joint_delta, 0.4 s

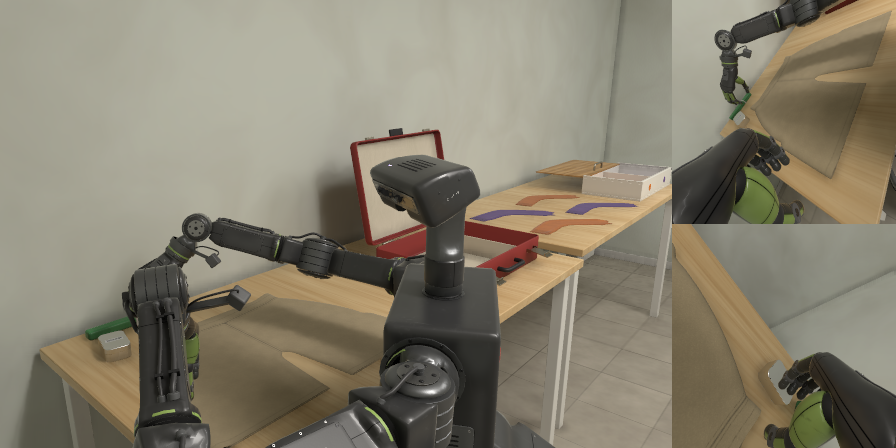R joints 88 25 -63 48 82 -69 -48, 703 -194 98, 29 -17 -94, 49 87 0, 46, tips 15 17 124, 21 77 125, 4 78 125, -12 78 122, -28 80 109. L joints 93 59 -61 113 108 -81 -5, 402 175 164, 0 0 -100, -44 90 1, 46, tips 15 -17 124, 21 -77 125, 4 -78 125, -12 -78 122, -27 -80 109. Torso joints 223. Base. Camera -20 857 628, 24 -93 -26, -97 -25 -2

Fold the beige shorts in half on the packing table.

R490497501494497510494501t500500500i500501500m500500500r500500500l500500500 L458449500472533501375501t500500500i500499500m500500500r500500500l500500500 B500500500
